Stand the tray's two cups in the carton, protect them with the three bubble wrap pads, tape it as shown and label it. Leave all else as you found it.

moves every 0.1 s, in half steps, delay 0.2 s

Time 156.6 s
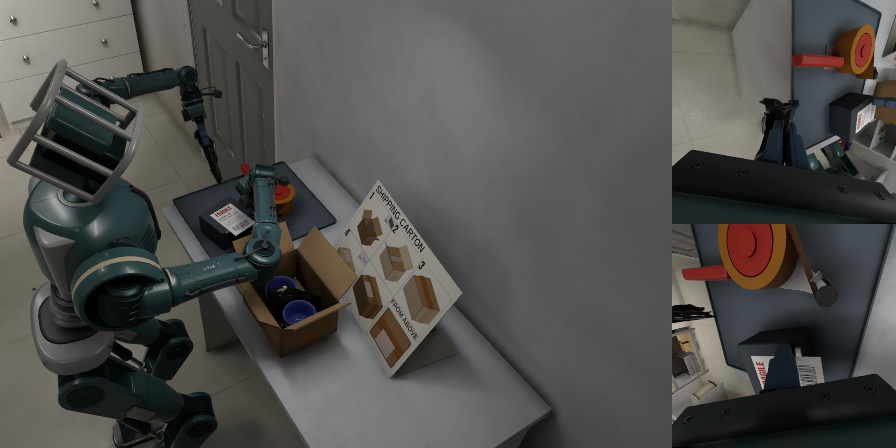C543 R452810582476591534566541437000e470758488 L412805654529583452523445420006e344748627

L475532532482498499500
L476532530484498498500
L481520519490500500500
hold
hold
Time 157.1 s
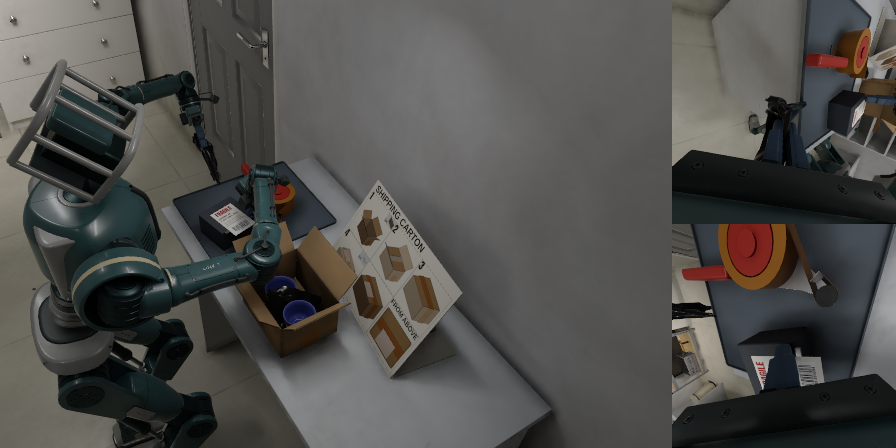C543 R452810582476591534566541437000e470758488 L409812659533573440521433429006e357755628

hold
hold
L494488499505500505500
L500474490511500508500
L502466484515500508500
L503466481515500506500
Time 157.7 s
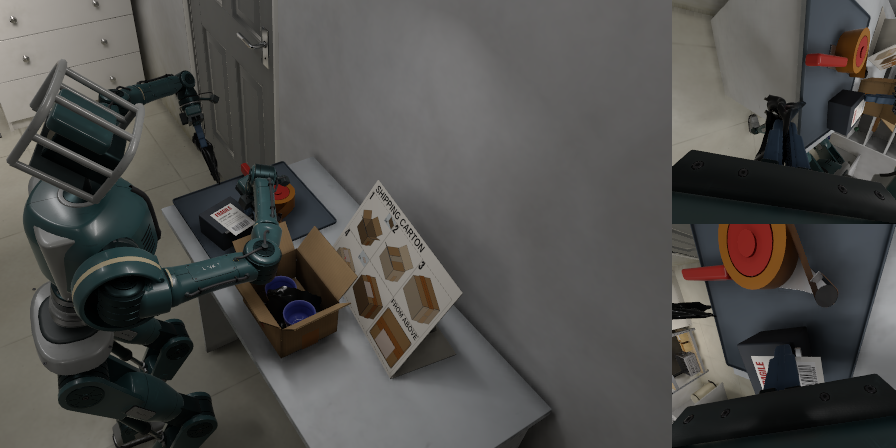C543 R452810582476591534566541437000e470758488 L410809658532576443522436426006e352752628

L505468481513498506500
L507468481513498508500
L507468481515500508500
L509470480515500508500
L511470480515500506500
